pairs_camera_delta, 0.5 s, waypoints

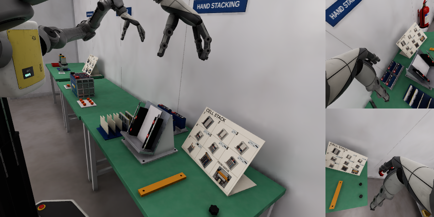R 54 -159 553, -7 92 37, 99 3 13, 104, tips 9 -10 133, 25 112 135, 7 113 135, -11 113 131. L -186 -427 1176, -7 92 37, -99 -3 -13, 104, tips 9 10 133, 25 -112 135, 7 -113 135, -11 -113 131. Base. Camera 682, 7 -92 -38

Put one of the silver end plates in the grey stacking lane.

R: position x=+0 y=-1 z=+1 | L: position x=+0 y=+0 z=+1 rotation rx=+0.0 ry=+0.0 rz=-0.1 | base forward=-17 left=+69 turn_left=-15.0
